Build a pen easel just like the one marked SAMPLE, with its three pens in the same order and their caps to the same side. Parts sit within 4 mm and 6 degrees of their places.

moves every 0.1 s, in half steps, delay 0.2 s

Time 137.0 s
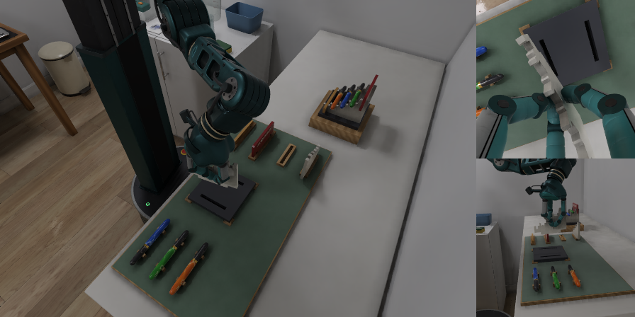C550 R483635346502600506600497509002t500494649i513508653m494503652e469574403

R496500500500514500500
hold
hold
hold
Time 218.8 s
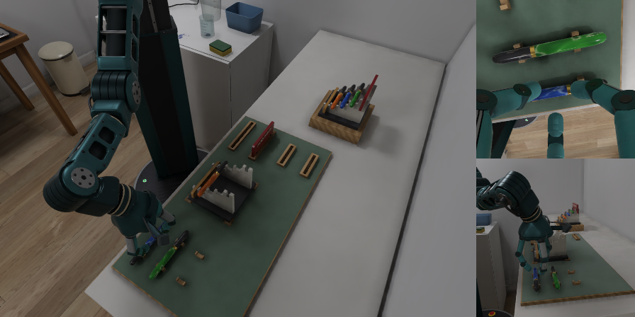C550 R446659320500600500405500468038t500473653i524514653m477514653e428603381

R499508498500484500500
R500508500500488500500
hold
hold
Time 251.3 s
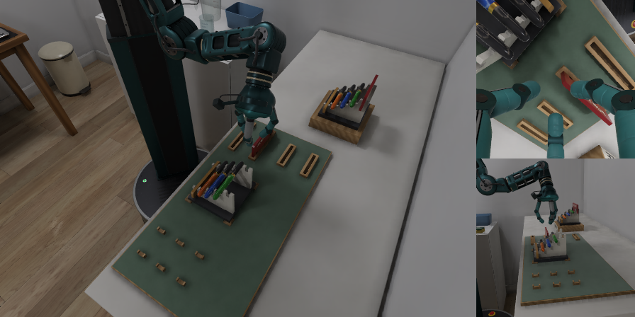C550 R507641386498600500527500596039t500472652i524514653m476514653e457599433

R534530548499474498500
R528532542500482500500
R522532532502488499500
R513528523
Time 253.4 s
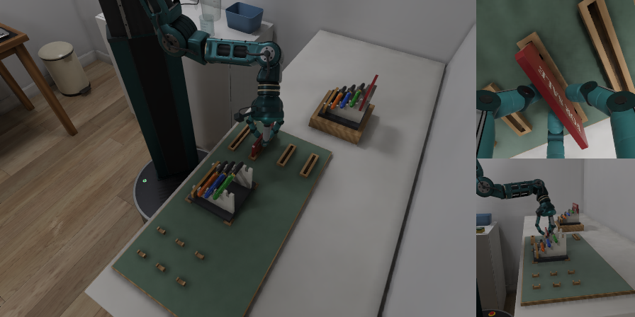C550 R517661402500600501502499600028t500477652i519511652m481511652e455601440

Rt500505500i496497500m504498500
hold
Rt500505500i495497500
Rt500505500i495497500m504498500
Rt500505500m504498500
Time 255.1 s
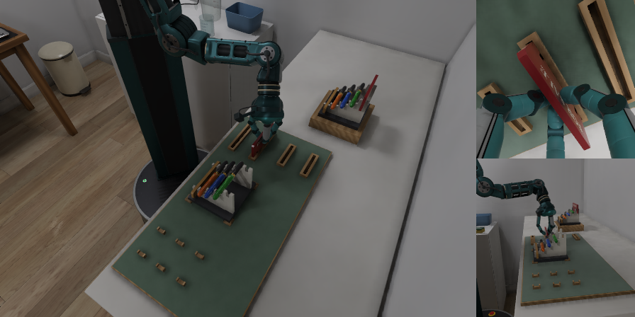C550 R517661402500600501502499600009t500488651i513507652m490506650e455601440

R499478498i493496496m502499499
R501474497t500501500i494496497m501500500
R500476496i495497497
R502478495t500501500i495497498
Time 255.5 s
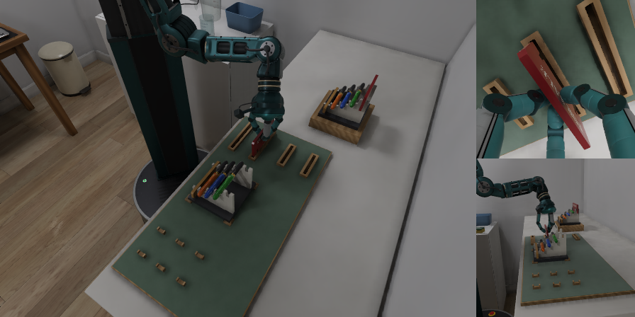C550 R517657402500600501502499600009t500488651i513507652m489506651e455601440

R502484495t500500499i496498498m500500499
R502488495t500499500m499500500
Ri497498498
Rt500501499i495497497m501499499
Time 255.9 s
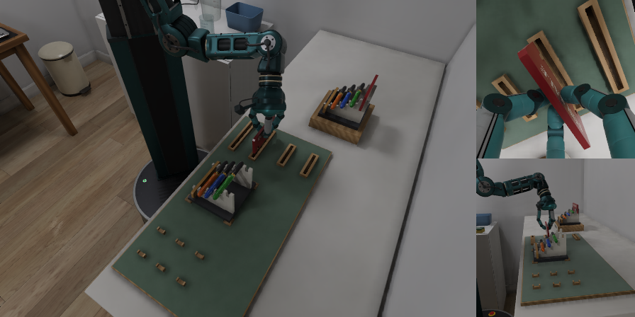C550 R517653401500600501502499600011t500487651i513508653m489506651e456600440

Rt500503498i493496496m504498498
R500498500
Rt500505498i490494495m506496497
R501494497t500506498i488493494m508495496
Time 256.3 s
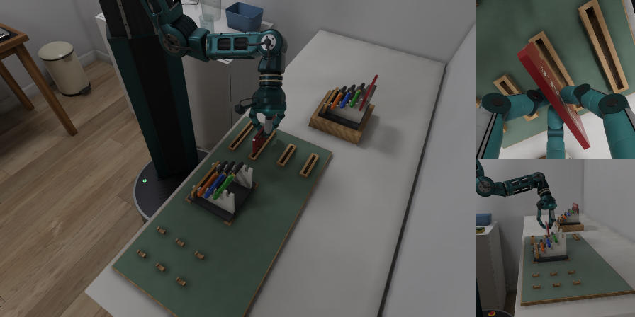C550 R518653400500600501502499600010t500488651i513507652m489506650e456600439

R502488495
R503478492m506496497
R503468488t500503499i490494495m504498498
R503460483501500502500t500502499i492495496m502499499
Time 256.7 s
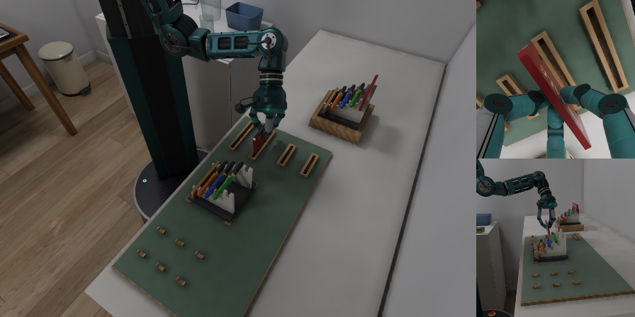C550 R518651400500600501502499600008t500489651i513507652m491505650e456600439

R505456478t500500499i493496497m501500500
R503456474499500503500t500499500i495497498m499500500
R502456471500500504500
R497462466
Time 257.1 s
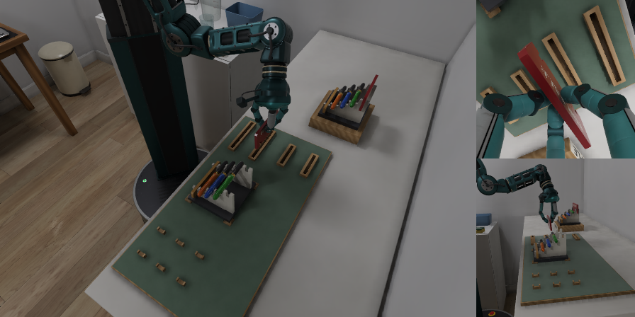C550 R519643396499600501502499600009t500488651i513508653m490506651e459599437

R494466463501500502500t500501500i494496497m501499500
R488474459501500502500m502499499
R486478456502500504500t500502499
R482484453t500501499m501499499
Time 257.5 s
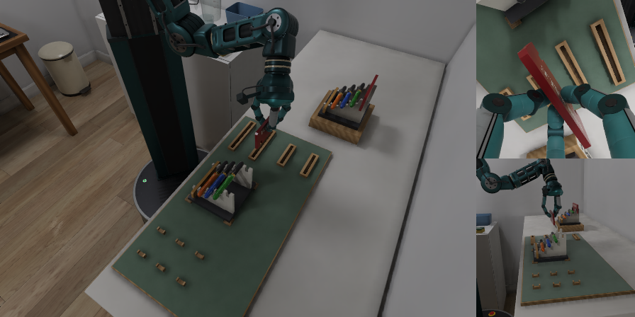C550 R518635389497600501502499600010t500488651i513508653m490506651e462596433

R480488452501500502500i495497497m499500500
R478490453501500502500t500499500
R476490454t500501500i494496497m501499500
R474492455501500502500t500503499i492495496m504498498
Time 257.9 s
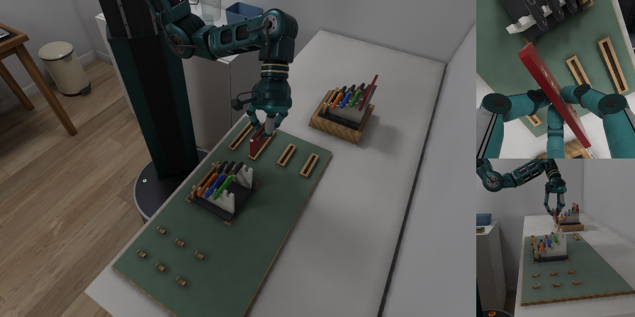C550 R514632379495600502502498600010t500488651i513508653m490506650e463595428

R475494456501500502500t500504498i490494495m505497497
R477496456t500503499i491495496m504498498
R476500454t500502499i492495496m502499499
R474502455
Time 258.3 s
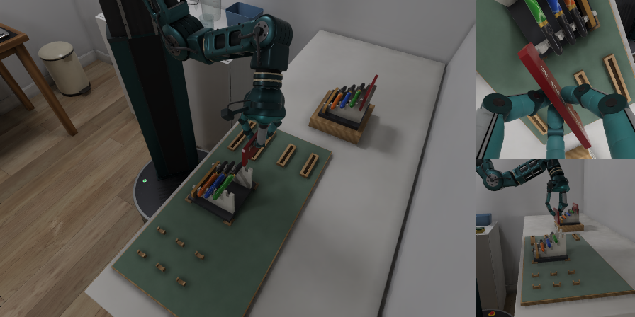C550 R509630370494600504502497600008t500489651i513507652m490506650e463594423

R474502455t500501499i493496496
R474502455t500501500i493496497m501499500
R474504455i494496497
R477508460500500500500m502499499
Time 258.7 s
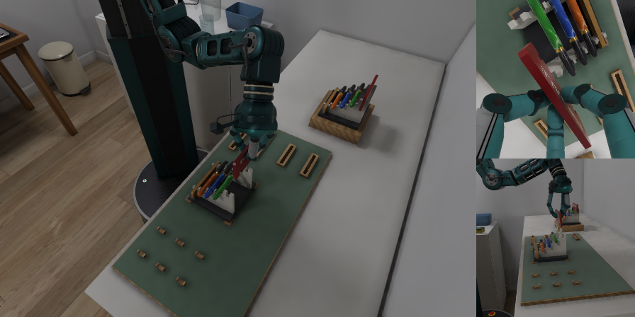C550 R504631360494600504502496600009t500488651i513507653m490506650e461592419

R481514469t500501499m501499499
R485514478t500499500i495497498m499500500
R491514486i496498498
R495510494
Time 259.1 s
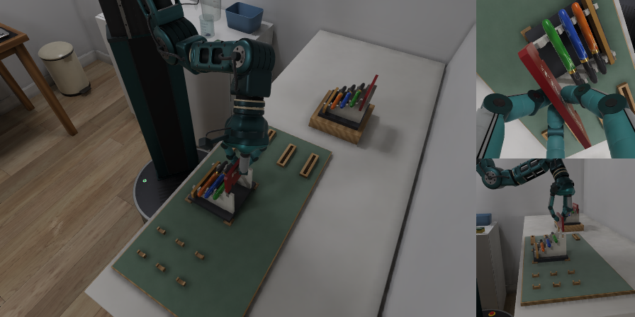C550 R499633352494600504502496600009t500488651i513508653m490506651e460591415

Rt500501500i495497497
R500500500i494496497m501499499
Rt500501499
hold
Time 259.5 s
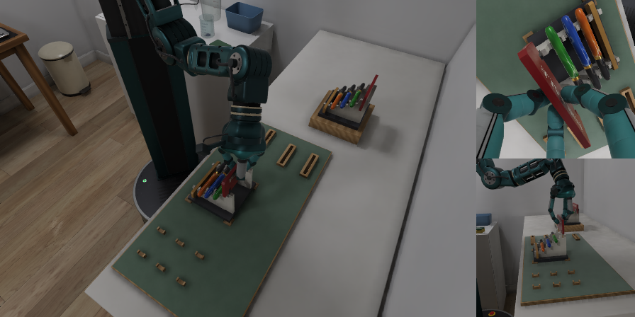C550 R498635351494600504502496600010t500488651i513508653m489506651e459591414

R500500500
R499502498501500502500t500502499i493496496m502499499
R499506498t500504499i490495495m504497498
R499508498t500504498m505497497
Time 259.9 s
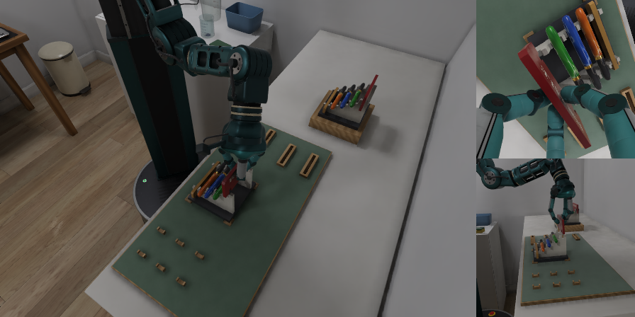C550 R498635351494600504502496600010t500488651i513508653m490506650e459591414

R499510498
R500512500t500503499m504498498
R500512500502500499500t500502499
R498510501
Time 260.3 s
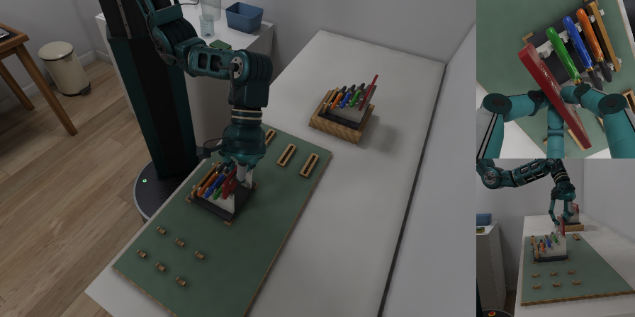C550 R498637350493600504502496600008t500489650i513507652m490506650e459591414

R499506498i491495496m503498499
R500504500t500502499i492495496
R500502500
Rm502499498
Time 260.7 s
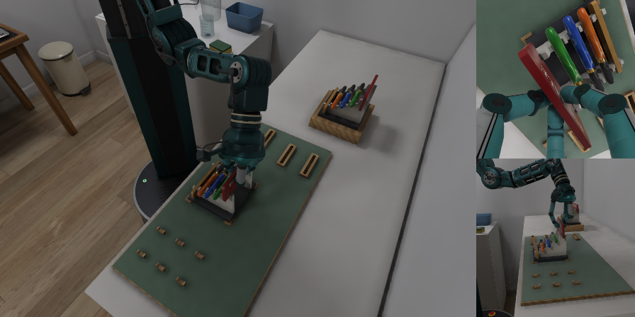C550 R498639350493600505502495600008t500488651i513507653m490506650e459591414

R500500500m502499499
Rt500501499i493496496
hold
R500500500501500502500i492496496
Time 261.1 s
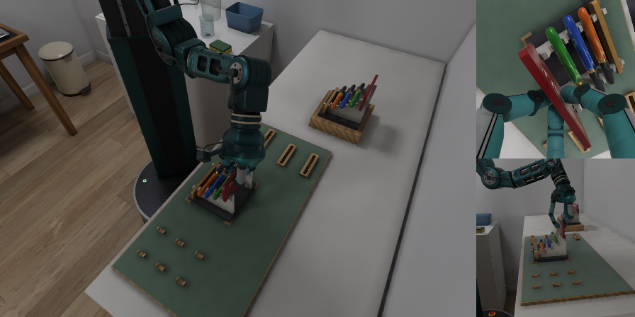C550 R498639351494600505502495600009t500488651i513507653m490506650e459591414

R501500502501500506500t500503499i491495495m504498498
R503502501501500506500t500504498i490494494m505497497
hold
R500504500i490494495
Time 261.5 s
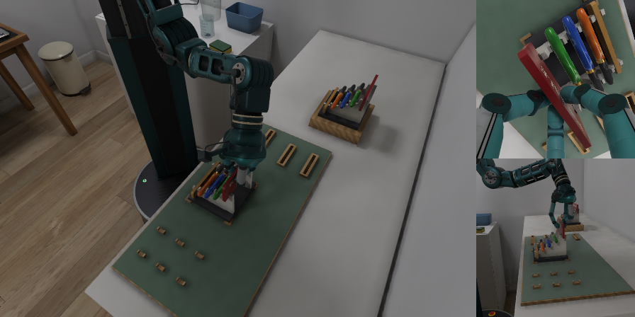C550 R498639351491599505502495600009t500488650i513507652m490506650e460591414

R498504501
R498506501t500504498i489494494m505497497
R498506501
hold
